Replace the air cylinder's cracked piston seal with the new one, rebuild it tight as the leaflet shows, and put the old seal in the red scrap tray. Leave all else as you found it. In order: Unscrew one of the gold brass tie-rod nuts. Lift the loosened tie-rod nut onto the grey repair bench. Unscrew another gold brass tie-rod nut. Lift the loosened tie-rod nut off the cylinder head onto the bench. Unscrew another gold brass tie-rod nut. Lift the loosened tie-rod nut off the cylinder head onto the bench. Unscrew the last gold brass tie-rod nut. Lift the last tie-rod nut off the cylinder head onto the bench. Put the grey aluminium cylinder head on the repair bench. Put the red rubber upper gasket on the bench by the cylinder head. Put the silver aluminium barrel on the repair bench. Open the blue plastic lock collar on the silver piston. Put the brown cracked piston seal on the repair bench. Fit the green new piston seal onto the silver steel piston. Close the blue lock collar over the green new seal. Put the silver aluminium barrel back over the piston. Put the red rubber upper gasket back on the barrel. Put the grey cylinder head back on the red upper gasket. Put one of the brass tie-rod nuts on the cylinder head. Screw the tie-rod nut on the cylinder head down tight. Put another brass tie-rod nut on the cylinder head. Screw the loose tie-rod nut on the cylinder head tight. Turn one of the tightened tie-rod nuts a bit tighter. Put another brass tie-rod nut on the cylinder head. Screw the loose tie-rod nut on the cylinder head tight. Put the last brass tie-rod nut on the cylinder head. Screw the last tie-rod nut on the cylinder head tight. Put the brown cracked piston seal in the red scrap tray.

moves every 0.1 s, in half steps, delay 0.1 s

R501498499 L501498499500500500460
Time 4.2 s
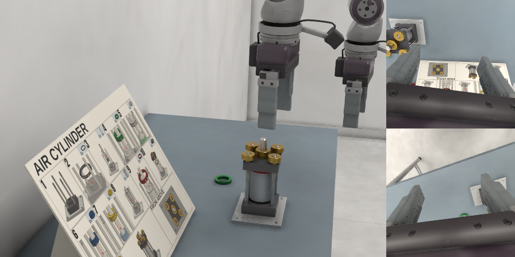C520 R582609566499600500463500407094e602484562 L535588507501600500464500407094e575478487

R486498491500504500500 L492512491505498512460
R463500477500512500500 L474532481516494532460
R450500470500526500500 L461544470521490546481
R452500468500542500460 L455546463521490552500
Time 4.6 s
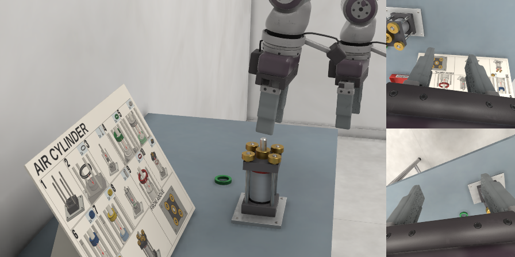C520 R579609564499600500460500408094e600485561 L533591506491600504465501406052e574479486

R454500471500552500460 L456544464518490554500
R457500474500554500460 L457542466519490556500
R458500476500554503479 L460542466518490557500
R458498476500556503500 L468540472515494557500
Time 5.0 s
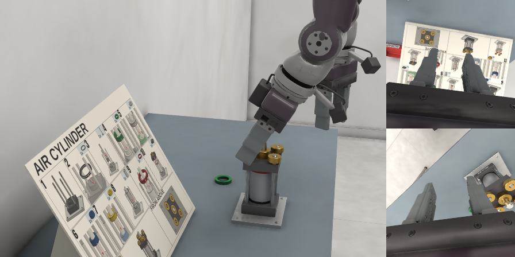C520 R567609558500600501428500431036e596488557 L521603498451586517472504404042e569485483

R458498476499556501500 L485540484512502551500
R457500474500556500500 L506548500510516543500
R457500474500554500500 L536554524507530529500
R457500474499554501500 L565556549506540516500
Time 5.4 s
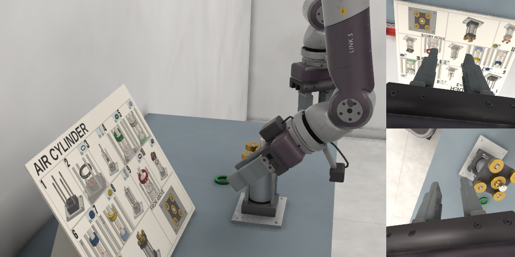C520 R558609552500600501406501465033e593490553 L519613497428564528465502406042e558505482

R458500476499554501500 L582554565504546507500
R460500477500554500500 L591554571501548504500
R458498476501554501500 L592552573501548504500
R457498474500556503500 L594554571503548503500
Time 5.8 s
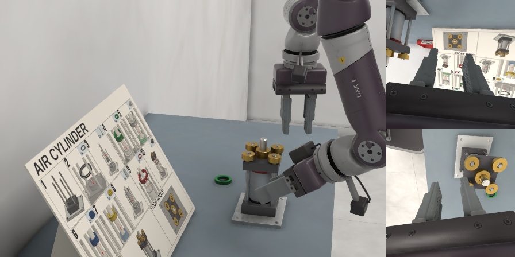C520 R549609547501600500400501504033e589494550 L535624510438560550438501422042e555522485

R456500476499550501500 L587550564503546503500
R456500473499540501500 L580546560501542501500
R468498480500526500500 L557530540501530501500
R486498491 L529512519
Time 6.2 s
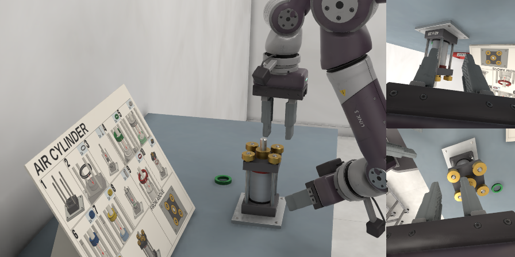C520 R539609542500600500407500536033e585499547 L551635522454558567418500443042e557536492

hold
L504498502
hold
hold
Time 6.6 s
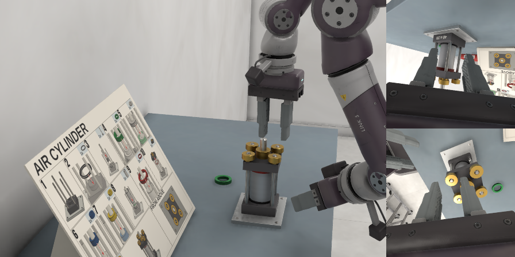C520 R538609541500600500408500538033e584500547 L553635523456558569416501446042e557538493

hold
R504498502
L504498502
hold
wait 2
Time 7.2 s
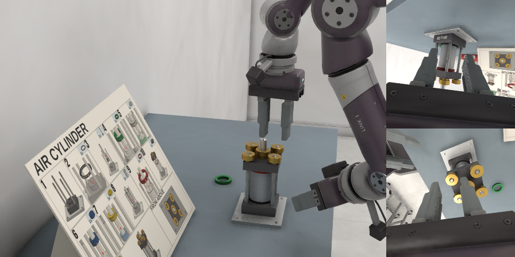C520 R538609541500600500408500538033e584500547 L553635524457558569416501446042e557538493

R501534501500500503500
R501568501
R501572501500502503500 L500498500
R501550501
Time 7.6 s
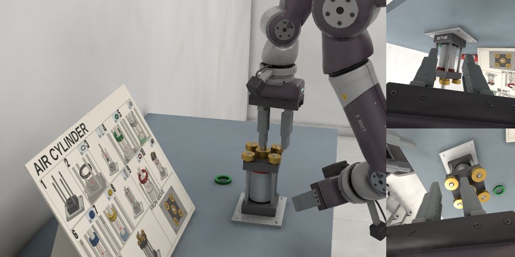C520 R538616542500600500408500538033e582505546 L553635524457558569416501446042e557538493

R503526500
R504510499500500503467
hold
hold
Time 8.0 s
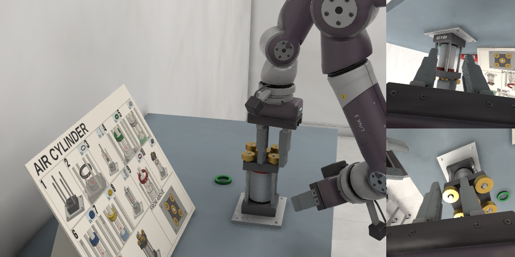C520 R538624541499600500408499539025e580510546 L553635524457558569416501446042e557538493

R501498501500500500500
R501498501500492500500
R504498502500454500500
R508498500500412500500
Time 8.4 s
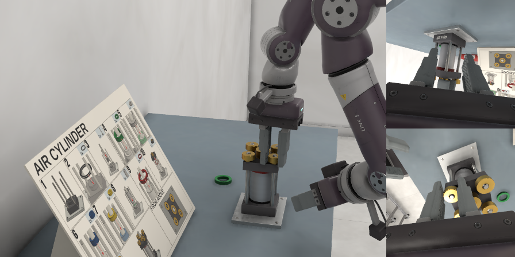C520 R538624541499600500407499538024e580510546 L553635524457558569416501446042e557538493

R510498502501390501500
R511498503501384501500
R510498505501384501500
R510498507501384501500
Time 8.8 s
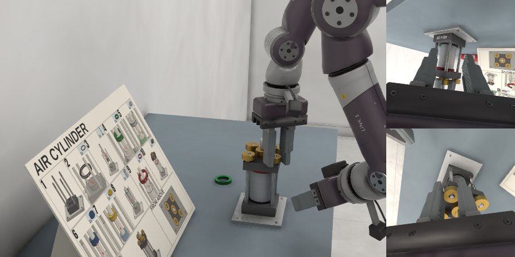C520 R540624542498600500409498458024e580509546 L553635524457558569416501446042e557538493

R508498509501384501500
R507498510501386501500
R505498512501386501500
R504498510503400500510
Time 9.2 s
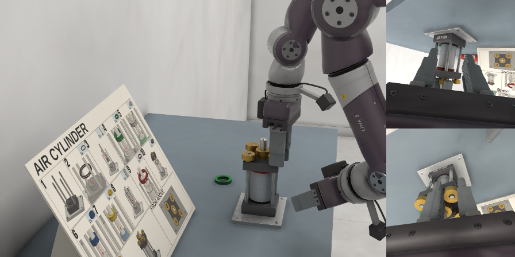C520 R541624543498600499470499405024e581508547 L553635524457558569416501446042e557538493

R501498504501480499500
R502498496500568500500
R500498492500616500500
R497498491500624500500 L503498500
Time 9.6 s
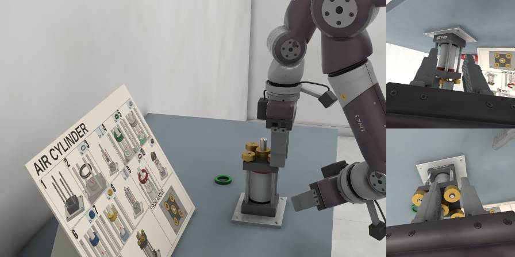C520 R541624543498600500467499406034e581508547 L553635524457558569416501446042e557538493

R496498493500624500500
R495500494499624501500
R493498495499622501500
R493498498497622500500
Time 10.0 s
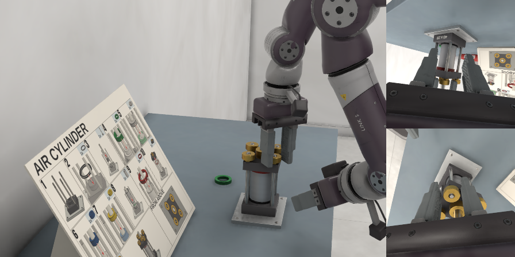C520 R540624542498600500410499457034e581509546 L553635524457558569416501446042e557538493

R492498500497624500500
R493498501500608500466
R501498501500526500500
R507498499501434501500
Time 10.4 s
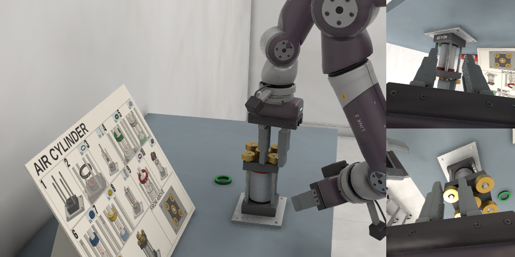C520 R538623542499600500408499540026e580510546 L553635524457558569416501446042e557538493

R510498499501386501500
R511498500501376501500
R511498503501376501500
R511498506501374501500
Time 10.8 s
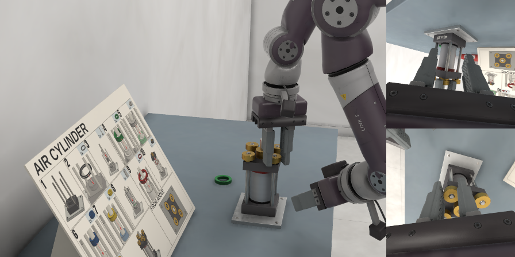C520 R540623541499600500402499478025e580509546 L553635524457558569416501446042e557538493

R510498507501374501500
R508498509500378500500
R505498512500378500500
R505498512501392501510
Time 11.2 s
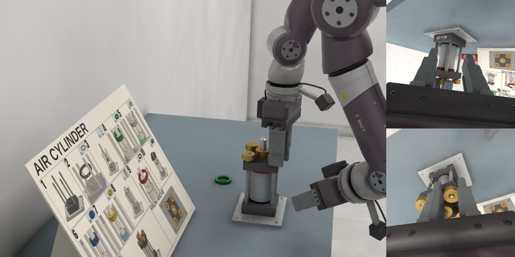C520 R541623543499600500467499406025e581508547 L553635524457558569416501446042e557538493

R504498504500474500500
R502498496500562500500
R497498491500610500500
R497498491500620500500
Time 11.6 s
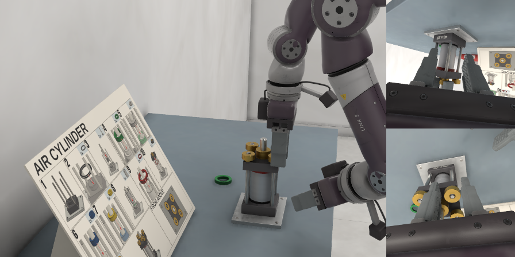C520 R541623543498600500468499405035e581508547 L553635524457558569416501446042e557538493

R496498493499620499500
R495498494499622501500
R493498495499620501500
R492498497499620501500
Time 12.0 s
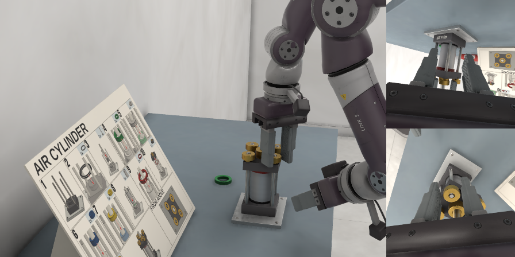C520 R540623542498600500407499464035e581509546 L553635524457558569416501446042e557538493

R492498500500618500500
R493500501500612500500
R497500503499572501500
R501498501
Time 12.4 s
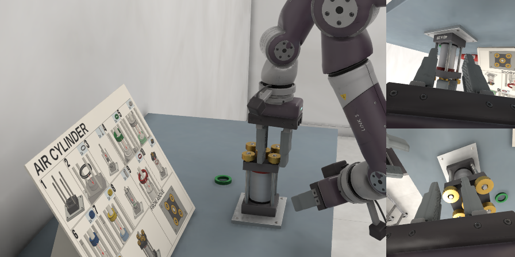C520 R538623542499600500406499535035e580510546 L553635524457558569416501446042e557538493

R503498500500504500500
hold
R503498500
R503498500500492500465
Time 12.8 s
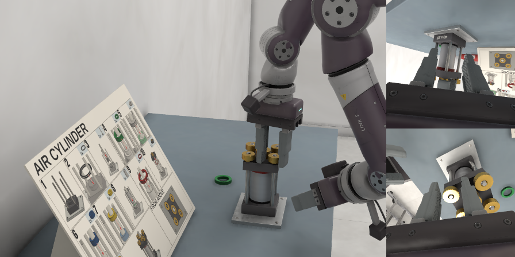C520 R538623542499600500412499547035e580510546 L553635524457558569416501446042e557538493

R507498499500450500500
R510498499500406500500
R511498500500384500500
R513498502500380500500
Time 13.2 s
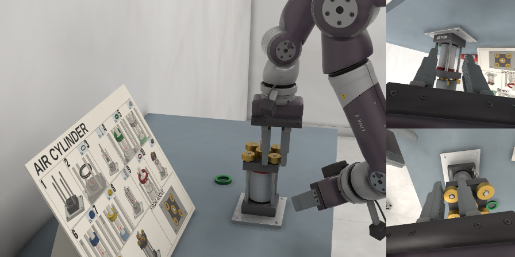C520 R539623541499600500400499505025e580510546 L553635524457558569416501446042e557538493

R513498505500378500500
R511498506500378500500
R511498509501380501500
R510498510501380501500
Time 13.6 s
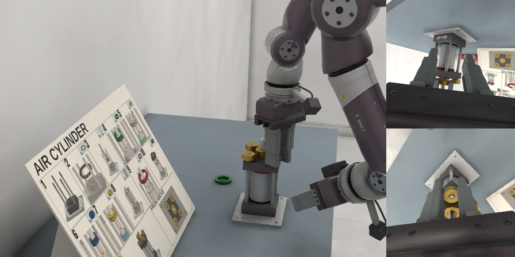C520 R541623542499600500432499427025e581509546 L553635524457558569416501446042e557538493

R507498510500382500500
R507498510500398500510
R504498504500476500500
R502498496500566500500
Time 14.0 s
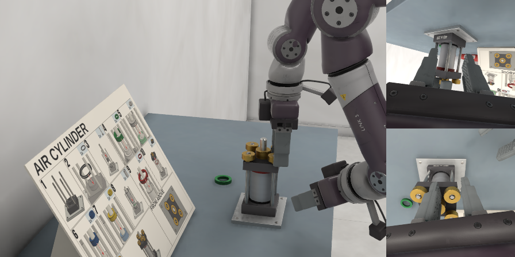C520 R542623544499600500501500400035e582508548 L553635524457558569416501446042e557538493

R499498490500616500500
R496498490500624500500
R495498491500624500500
R495498494500624500500
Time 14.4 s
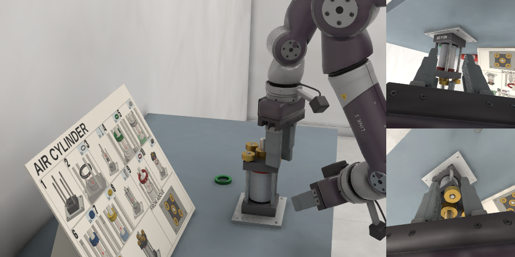C520 R541623542499600500438499422035e581509547 L553635524457558569416501446042e557538493

R493498495499624501500
R492498500499622501500
R492498500497624500500
R494498503499608499465
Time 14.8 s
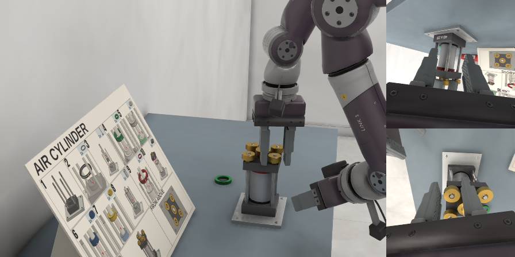C520 R539623542499600500401499510035e581510546 L553635524457558569416501446042e557538493

R501498501500524500500
R507498499501434501500
R513498499501386501500
R514498501501376501500
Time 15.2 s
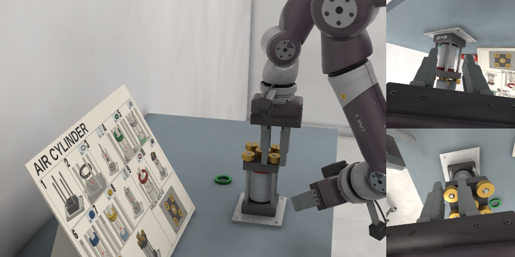C520 R539623541499600500402499521025e581510546 L553635524457558569416501446042e557538493

R514498503500376500500
R513498505500374500500
R512498508500376500500
R511498509500376500500
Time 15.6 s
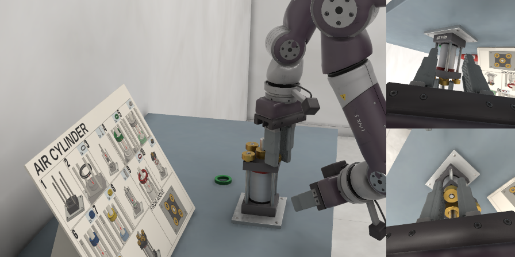C520 R541623542499600500422499437024e582509546 L553635524457558569416501446042e557538493

R508498512500378500500
R507498510500392500510
R506498503500474500500
R502498496500566500500
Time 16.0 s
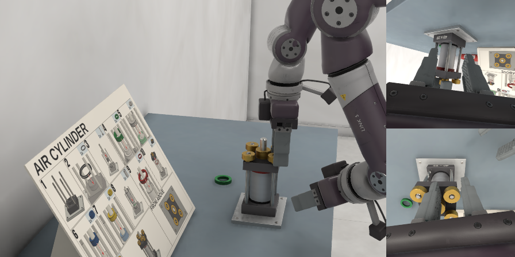C520 R542623544499600499501499400034e582508548 L553635524457558569416501446042e557538493

R499498493500614500500
R496498493500624500500
R495498491500624500500
R493498493500624500500
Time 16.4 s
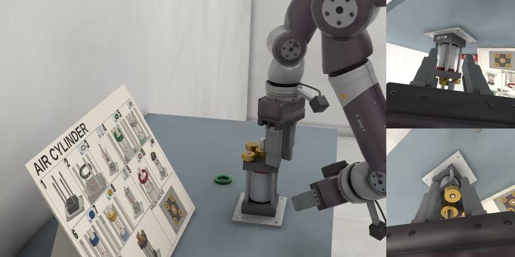C520 R541623542499600500430499429034e582509547 L553635524457558569416501446042e557538493

R493498495500624500500
R493498498497622500500
R493500501499624501500
R494498503500608500466
